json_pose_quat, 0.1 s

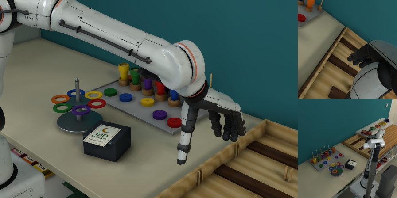R 406 -491 208, 0 0 -100, 100 0 0, 136, tips 21 -15 175, 30 148 177, 6 149 178, -18 150 173, -40 147 146. Base. Camera -351 -1011 779, 66 61 -44, 68 -73 0
{"arm": {"position": [0.406, -0.491, 0.208], "rotation": [0.001, -0.707, -0.707, 0.000], "gripper": 0.136, "thumb": [0.021, -0.015, 0.175], "index": [0.030, 0.148, 0.177], "middle": [0.006, 0.149, 0.178], "ring": [-0.018, 0.150, 0.173], "little": [-0.040, 0.147, 0.146]}, "base": [0.000, 0.000, 0.000]}

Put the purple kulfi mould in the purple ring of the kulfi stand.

{"arm": {"position": [0.407, -0.491, 0.187]}}
